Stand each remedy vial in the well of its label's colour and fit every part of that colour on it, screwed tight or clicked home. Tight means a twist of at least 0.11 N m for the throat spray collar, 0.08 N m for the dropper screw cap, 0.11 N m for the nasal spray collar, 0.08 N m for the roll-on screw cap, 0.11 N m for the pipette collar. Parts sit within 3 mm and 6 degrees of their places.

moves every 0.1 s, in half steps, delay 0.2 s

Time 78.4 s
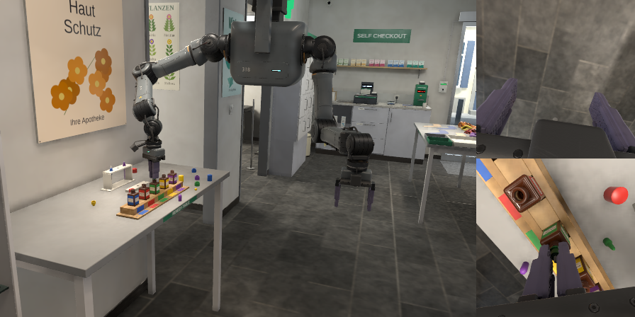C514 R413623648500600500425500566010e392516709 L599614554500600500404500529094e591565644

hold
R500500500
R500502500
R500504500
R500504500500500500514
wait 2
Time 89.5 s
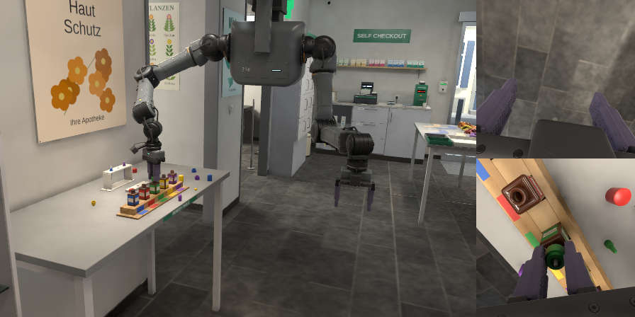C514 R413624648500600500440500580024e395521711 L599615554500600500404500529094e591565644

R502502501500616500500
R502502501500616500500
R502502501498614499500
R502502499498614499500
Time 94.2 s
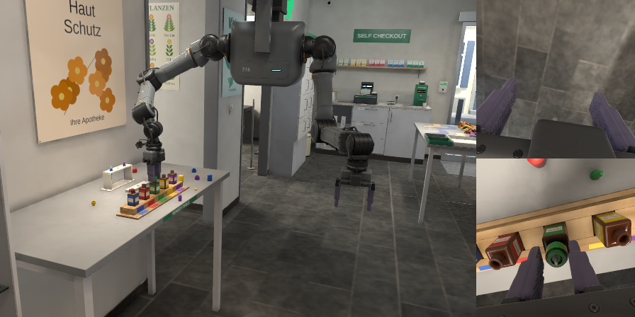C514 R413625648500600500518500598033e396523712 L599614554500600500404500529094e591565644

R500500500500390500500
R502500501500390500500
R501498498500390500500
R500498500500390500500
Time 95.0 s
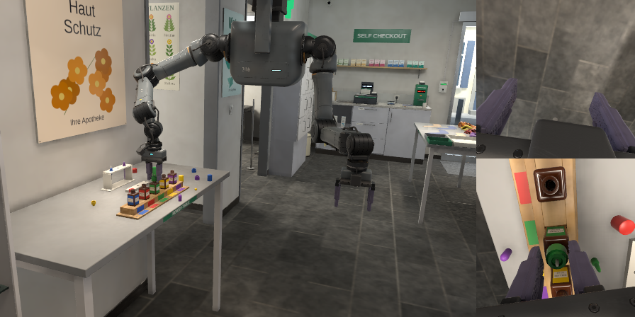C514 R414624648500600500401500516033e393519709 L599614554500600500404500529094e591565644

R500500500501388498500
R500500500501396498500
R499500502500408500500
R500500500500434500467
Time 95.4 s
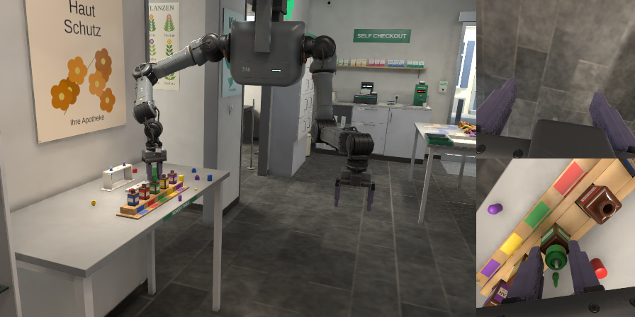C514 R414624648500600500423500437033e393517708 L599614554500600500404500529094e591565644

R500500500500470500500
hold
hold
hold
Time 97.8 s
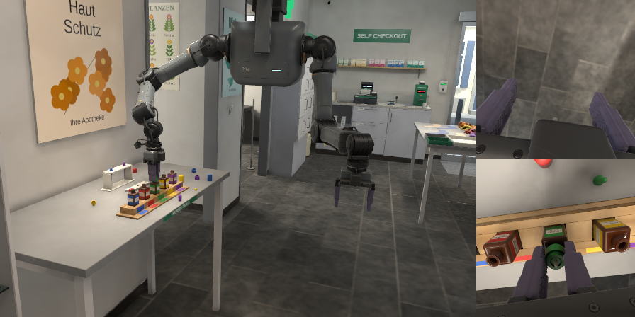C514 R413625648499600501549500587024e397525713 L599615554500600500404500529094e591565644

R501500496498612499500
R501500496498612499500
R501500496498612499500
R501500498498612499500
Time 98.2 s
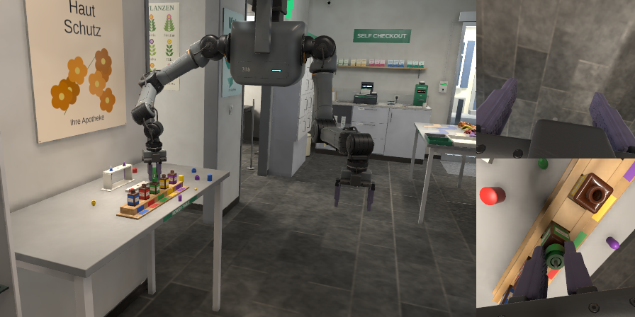C514 R414625648500600501596500530024e398527714 L599615554500600500404500529094e591565644

R501500498498614499500
R501500498498614499500
R501500498498612499500
R501500498500606500500
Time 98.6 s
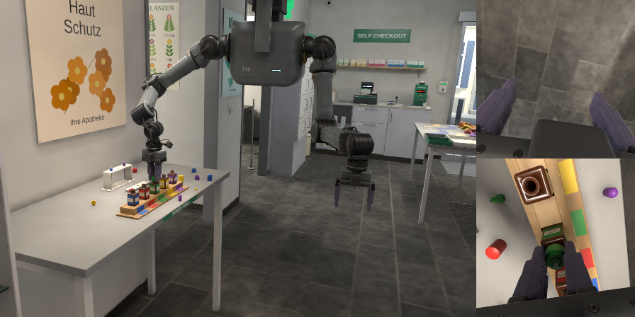C514 R414625648500600500585501447024e401531716 L599615554500600500404500529094e591565644

R501500498500594500500
R501500498498568499500
R500500500498532499500
hold
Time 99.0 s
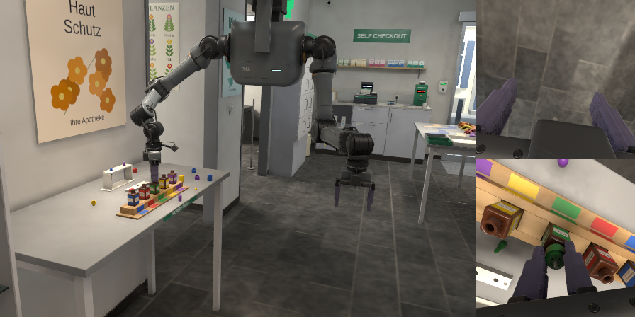C514 R414625648500600501515501401024e405536718 L599614554500600500404500529094e591565644

hold
R501498498500500500514
R501498498500500500509
hold
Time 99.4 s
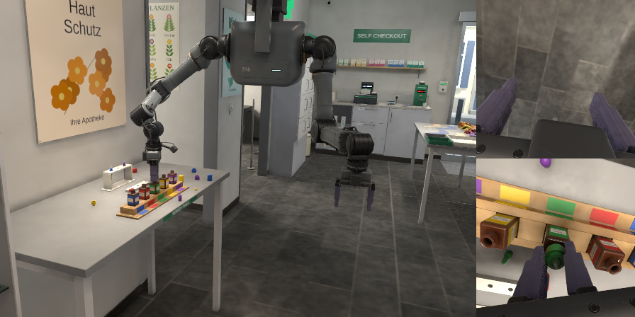C514 R414625648500600500507500400024e405536718 L599615554500600500404500529094e591565644

hold
R500500500500494500500
R499502502500464500500
R500500500500430500500
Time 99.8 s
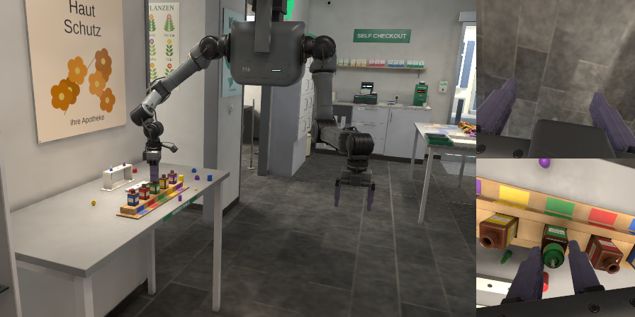C514 R414625647500600500507500400033e405536718 L599614554500600500404500529094e591565644

R500498500500406500500
R500500500501392498500
R500500500501388498500
R500500500500388500500
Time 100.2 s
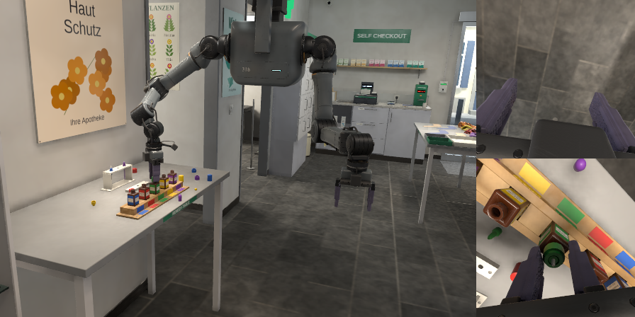C514 R414625648500600500560500420033e403534717 L599614554500600500404500529094e591565644

R500500500500388500500
R500500500500388500500
R500498500500388500500
R500498500500388500500
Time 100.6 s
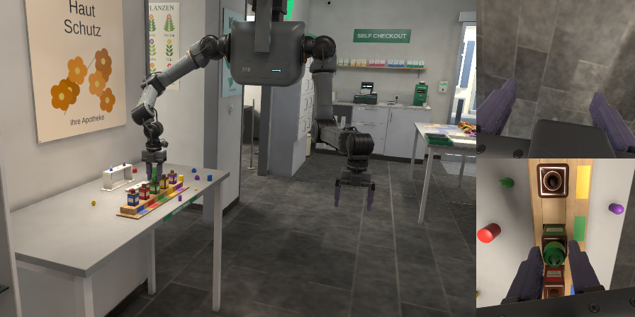C514 R414625648500600500600500493033e400529715 L599614554500600500404500529094e591565644

R498500499500388500500
R500500500500388500500
R500500500500386500500
R500500500500386500500
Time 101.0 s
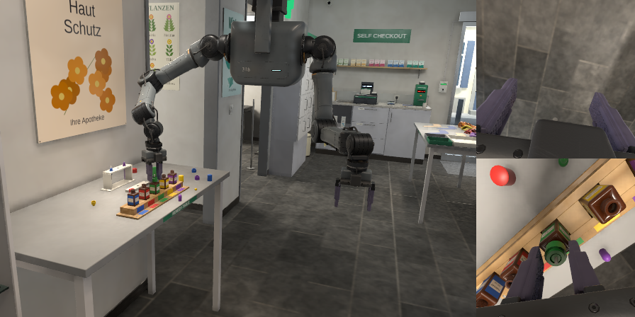C514 R414625648500600500570500571033e397526713 L599614554500600500404500529094e591565644

R500500500500388500500
R500498500500388500500
R500498500500388500500
R500500500500388500500
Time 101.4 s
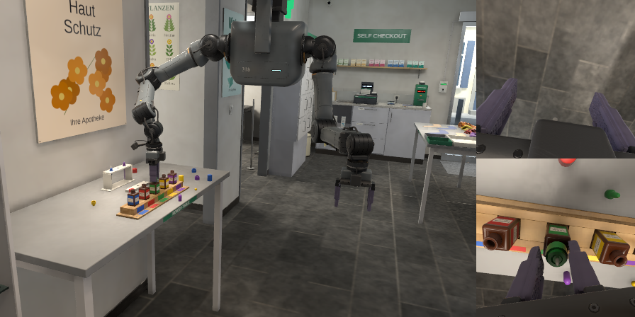C514 R414625648500600500491500600033e396523712 L599614554500600500404500529094e591565644

R500500500500386500500
R500500500500388500500
R500500500500388500500
R500500500500388500500
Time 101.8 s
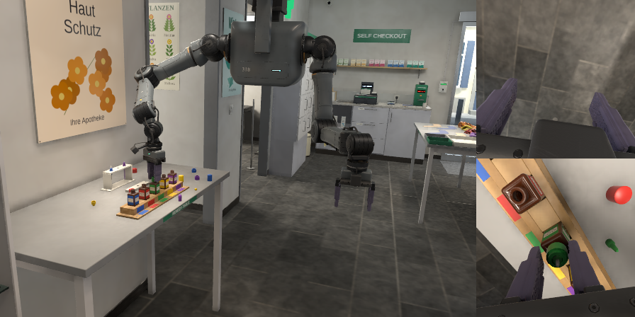C514 R414624648500600500419500558033e394520710 L599614554500600500404500529094e591565644

R500500500500386500500
R500500500500386500500
R500498500500388500500
R500500500502390501500
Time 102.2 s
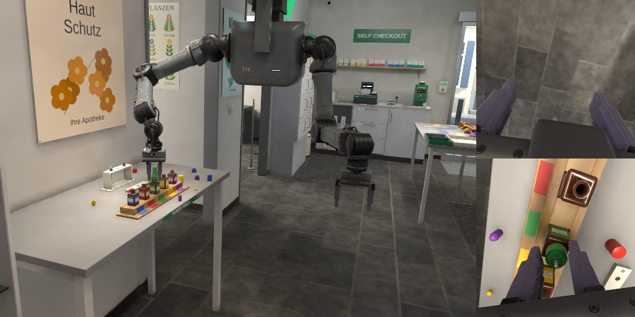C514 R414625648500600500403500476033e393518709 L599614554500600500404500529094e591565644

R500500500500400500500
R500500500501416498467
R498500501500450500500
R501500498500484500500
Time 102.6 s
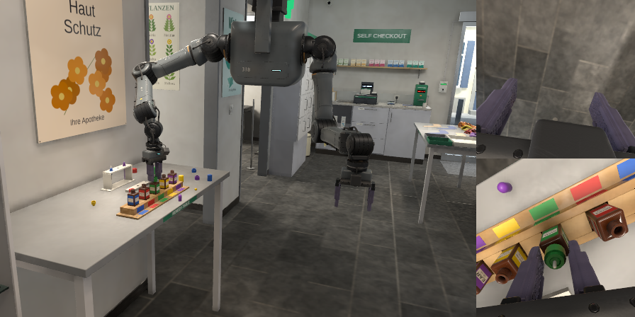C514 R414624648500600500455500411033e392516707 L599614554500600500404500529094e591565644

hold
hold
hold
R500500500500506500500
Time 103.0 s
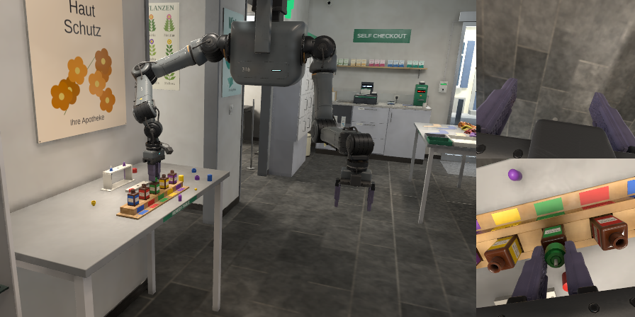C514 R414624648500600500461500408025e392516707 L599614554500600500404500529094e591565644

R500500500500536500500
R500500500500570500500
R500500500500594500500
R500500500500606500500
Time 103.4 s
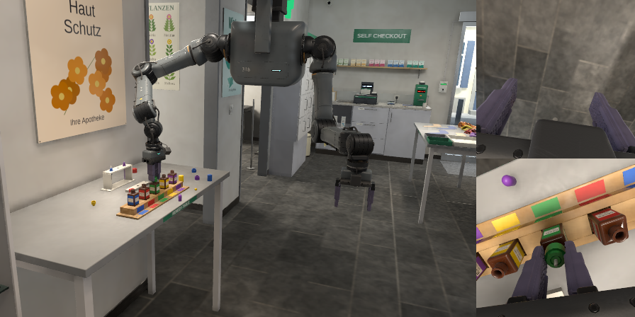C514 R413624648500600500444500417025e392516707 L599614554500600500404500529094e591565644

R502500501500610500500
R502500499498612499500
R502500499498614499500
R502500499501614498500
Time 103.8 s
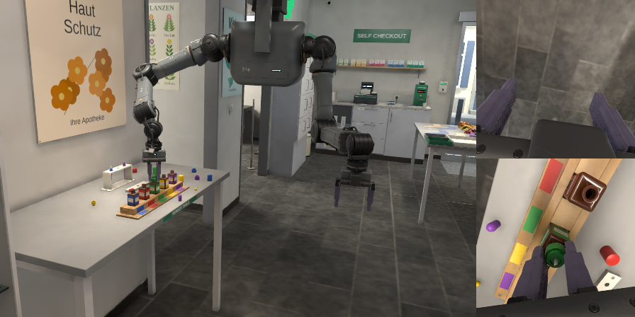C514 R413624648499600500402499482025e393518708 L599614554500600500404500529094e591565644

R502500499501612498500
R502500499498612499500
R502500499498612499500
R502500499499612498500
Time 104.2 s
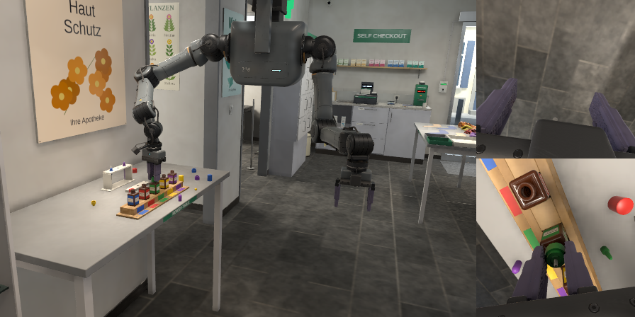C514 R413625648499600501423499563025e394520710 L599614554500600500404500529094e591565644

R502500499499614498500
R502500499498612499500
R503500497498612499500
R503500497498612499500
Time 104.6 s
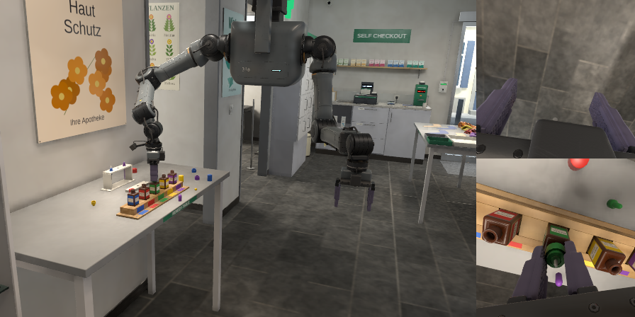C514 R413625648500600501498499600025e395522711 L599615554500600500404500529094e591565644

R501500496498612499500
R501500498498614499500
R501500498498614499500
R501500498500612500500
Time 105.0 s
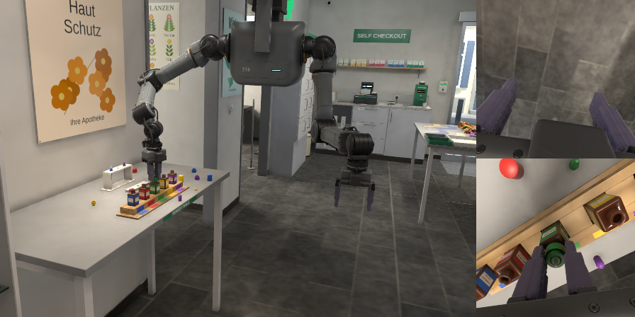C514 R414625648500600500574500567025e397525713 L599615554500600500404500529094e591565644

R501500498500612500500
R501500498500612500500
R500500500498612499500
R500500500498614499500
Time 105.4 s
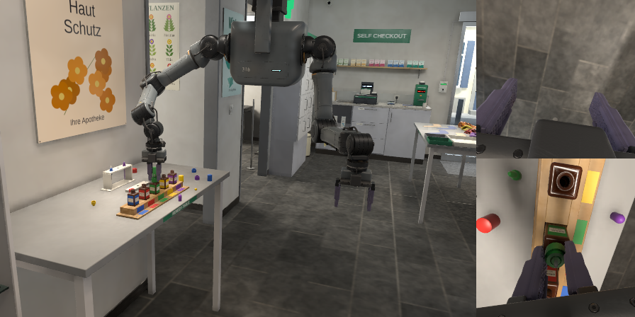C514 R414625648499600500599501487025e399529715 L599614554500600500404500529094e591565644

R500500500500614500500
R502500499501610498500
R502500499498600499500
R502500499498584499500
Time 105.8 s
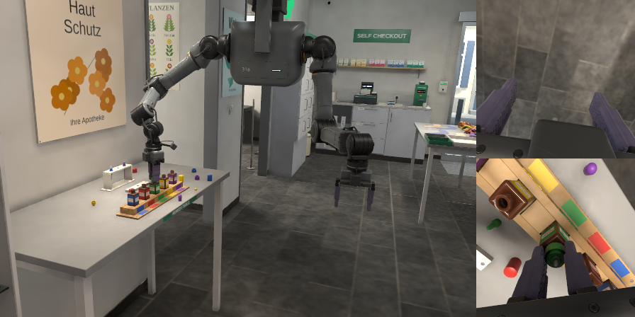C514 R413625648499600501546501411025e403534717 L599614554500600500404500529094e591565644

R502500499499550498500
hold
R500500500500502500500
hold
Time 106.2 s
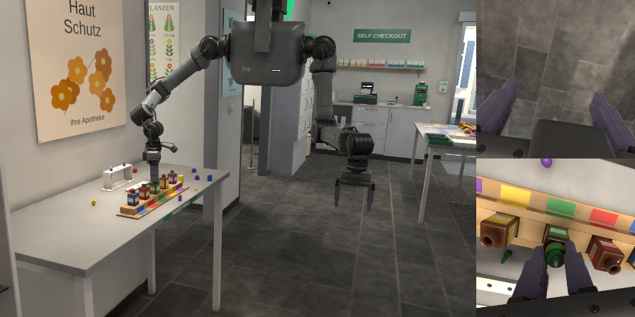C514 R414625648500600500507500400025e405536718 L599615554500600500404500529094e591565644

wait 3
R501500498500500500515
R501500498500500500509
hold
hold
R500500500
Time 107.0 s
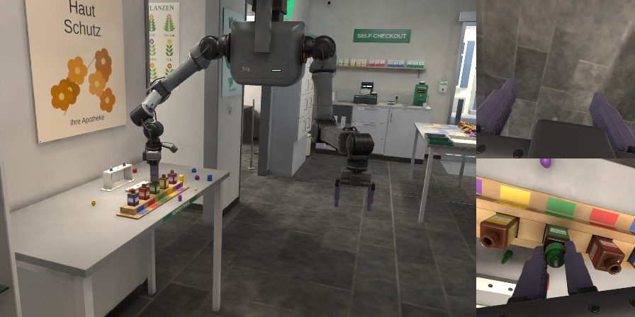C514 R414625648500600500507501400025e406536718 L599615554500600500404500529094e591565644

hold
hold
hold
R500500500500482500500
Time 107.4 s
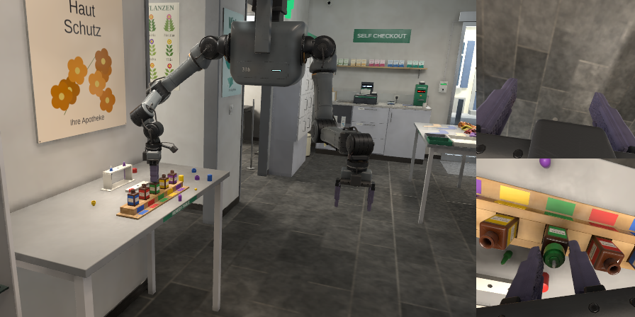C514 R414625648500600500507500400034e406536718 L599614554500600500404500529094e591565644

R500500500500448500500
R500498500500418500500
R500498500500400500500
R500500500500394500500
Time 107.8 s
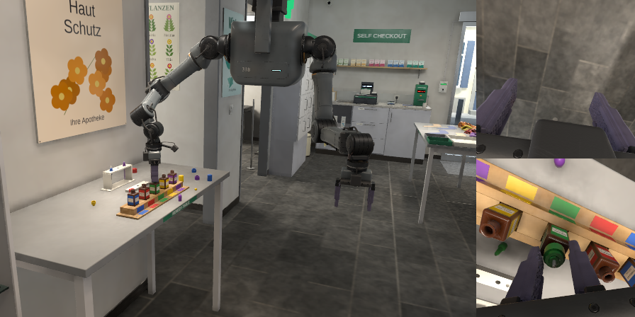C514 R414625648500600500542500409034e404534717 L599614554500600500404500529094e591565644

R500500500501392498500
R500498500501390498500
R498500499500390500500
R500500500500390500500
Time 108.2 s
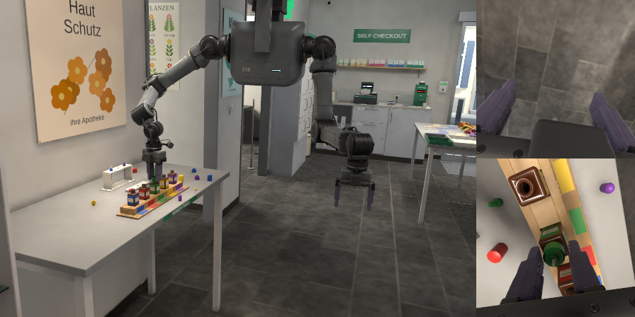C514 R414625648500600500591500459034e401531716 L599614554500600500404500529094e591565644

R500500500500392500500
R500500500500392500500
R500500500500390500500
R500500500500390500500
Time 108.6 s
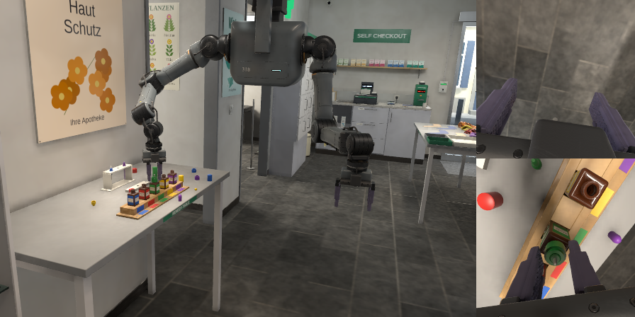C514 R414625648500600500587500550034e398526714 L599614554500600500404500529094e591565644

R500498500500390500500
R500498500500390500500
R500500500500390500500
R500500500500392500500
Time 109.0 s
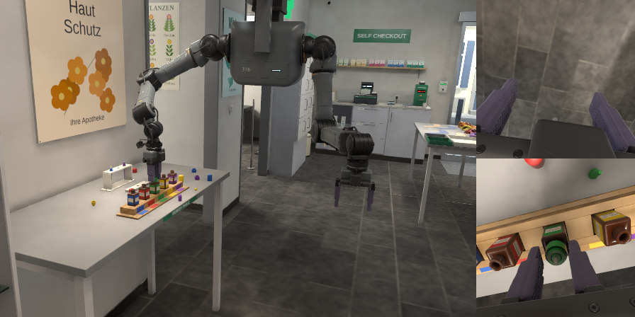C514 R414624648500600500530500595034e396524712 L599614554500600500404500529094e591565644

R500500500500392500500
R500500500500390500500
R500500500500390500500
R500498500500390500500
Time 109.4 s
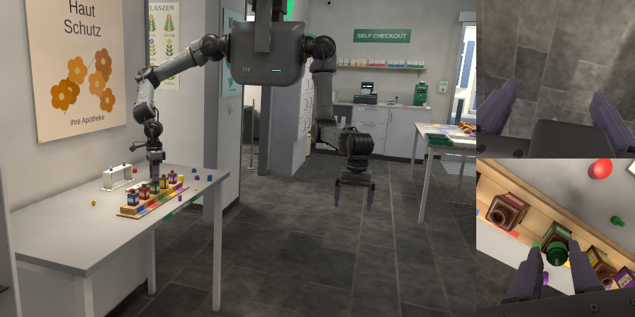C514 R414625648500600500450500587034e395521711 L599614554500600500404500529094e591565644

R500498500500390500500
R500500500501390498500
R500500500500392500500
R500500500500392500500
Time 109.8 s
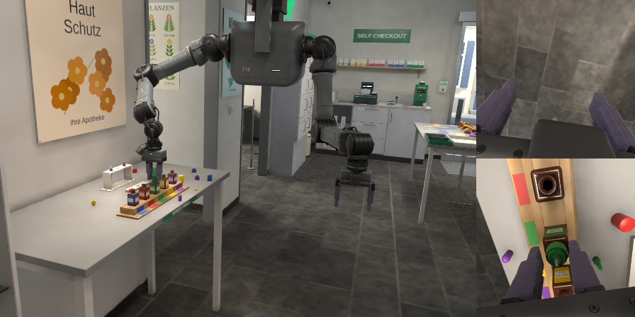C514 R414624648500600500402500520034e394519709 L599614554500600500404500529094e591565644

R500500500500390500500
R498500499500390500500
R500500500500390500500
R500500500500396500500
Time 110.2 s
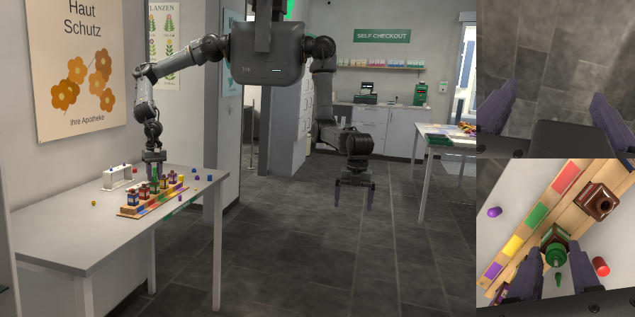C514 R414624648500600500419500441034e393517708 L599614554500600500404500529094e591565644

R500500500500408500500
R500500500500436500494
R500500500500470500500
hold
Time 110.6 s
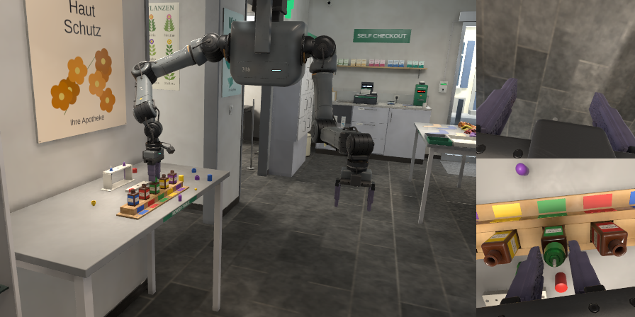C514 R413624648500600500480500402034e392515707 L599614554500600500404500529094e591565644

hold
R500500500500502500494
hold
R500500500500500500494
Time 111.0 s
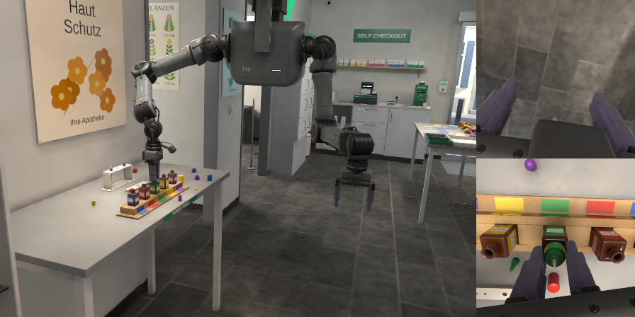C514 R413624648500600500487500401025e392515707 L599614554500600500404500529094e591565644

hold
R500500500500520500500
R500500500500554500500
R500500500500582500500
R502500501500600500500
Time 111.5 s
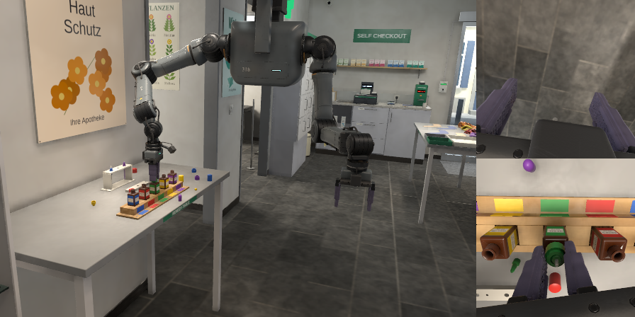C514 R413624648500600500481500402024e392515707 L599614554500600500404500529094e591565644

R502500499500610500500
R502500499501612498500
R502500501499612498500
R502500501498614499500
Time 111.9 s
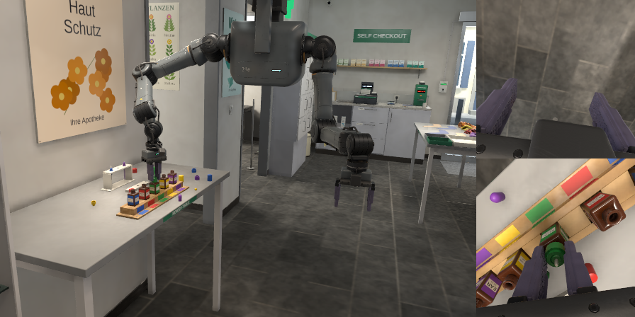C514 R413624648499600500420499439024e393517708 L599615554500600500404500529094e591565644

R502500501500612500500
R502500499501612498500
R502500499499614498500
R502500499498614499500
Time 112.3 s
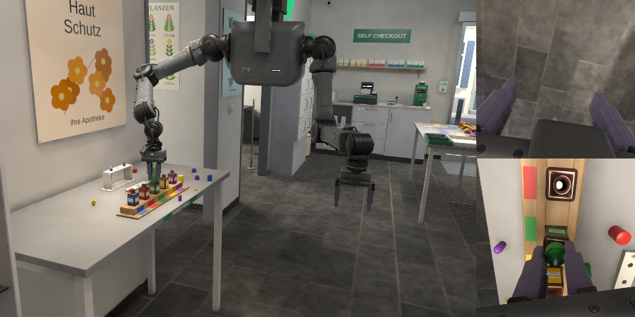C514 R413624648499600500405499531024e394519710 L599615554500600500404500529094e591565644

R504500499500614500500
R503500497500614500500
R503502497498616499500
R503502497498616499500
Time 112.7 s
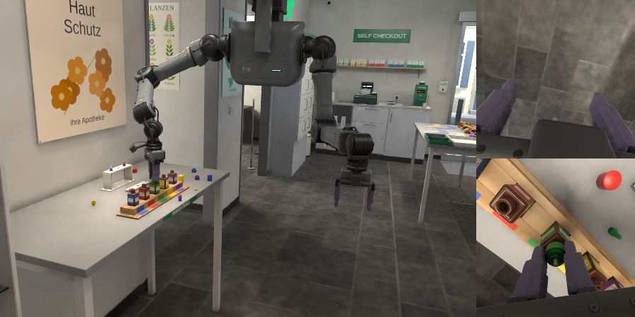C514 R413624648499600500451499587025e395521711 L599615554500600500404500529094e591565644

R501500496498614499500
R501500496498614499500
R499500496500614500504
R499500498500614500500
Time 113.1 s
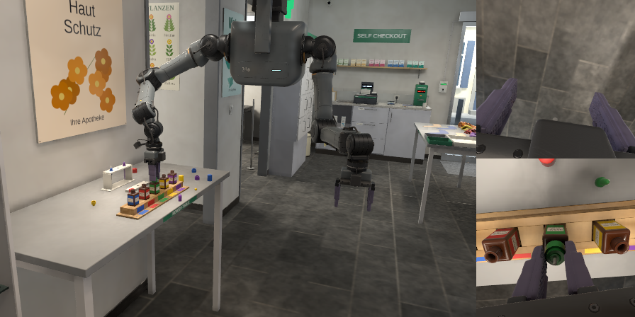C514 R414625648500600500535500594025e396524712 L599615554500600500404500529094e591565644

R498500499500614500500
R499502502500614500500
R502502501500614500500
R502502501500614500500
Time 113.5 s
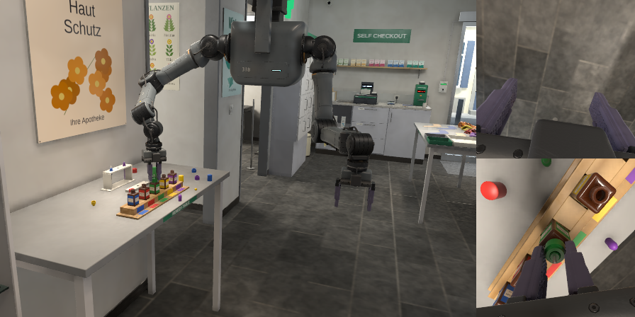C514 R413624648500600500597500524024e399528715 L599614554500600500404500529094e591565644

R502502501500614500500
R504502501501612498500
R504502501501608498500
R504502499500598500500
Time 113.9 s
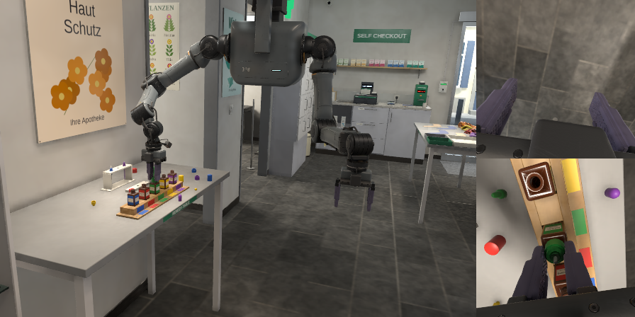C514 R413624648499600500587500451025e401531716 L599615554500600500404500529094e591565644

R503502497500568500515
R505502497498532499511e499500502
hold
hold
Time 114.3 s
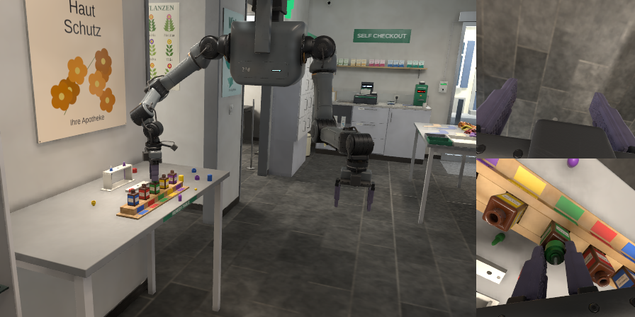C514 R413625648499600501537501407026e404535717 L599615554500600500404500529094e591565644

hold
hold
hold
hold
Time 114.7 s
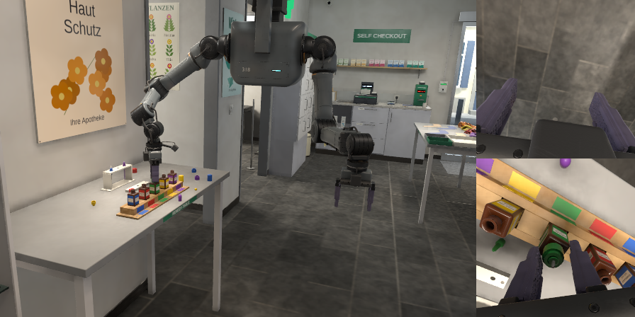C514 R414625648500600500533500405036e403534717 L599614554500600500404500529094e591565644

hold
R498488499500496500500
R498472499500488500494
R498452499500462500500e465450490
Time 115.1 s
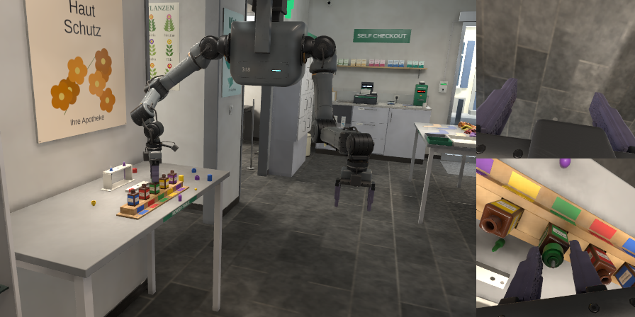C514 R414624648500600500534500406036e403533717 L599614554500600500404500529094e591565644

R500440500500434500500e447418481
R495442503500424500504e456424485
R495458511502422499500e473446499
R492488527502418499500
